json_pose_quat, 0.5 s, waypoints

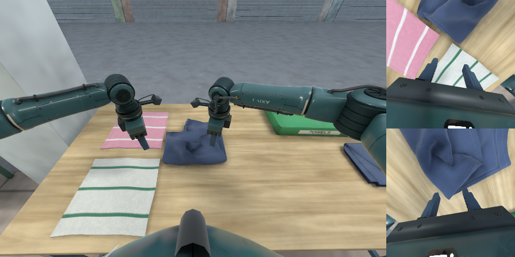R 529 -82 927, 10 0 -100, 96 -27 9, 54. L 493 174 954, 12 -5 -99, -92 -37 -9, 60. Base. Head 0 42. Camera 113 0 1347, 74 0 -67, 0 -100 0
{"right": {"position": [0.529, -0.082, 0.927], "rotation": [0.029, 0.796, 0.604, 0.040], "gripper": 0.054}, "left": {"position": [0.493, 0.174, 0.954], "rotation": [0.011, -0.826, 0.560, -0.065], "gripper": 0.060}, "base": [0.000, 0.000, 0.000], "head": [-0.001, 0.734]}

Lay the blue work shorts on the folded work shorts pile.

{"right": {"position": [0.509, -0.094, 0.899], "rotation": [0.040, 0.738, 0.672, 0.050], "gripper": 0.067}, "left": {"position": [0.503, 0.124, 0.909], "rotation": [0.046, -0.735, 0.674, -0.052], "gripper": 0.068}}
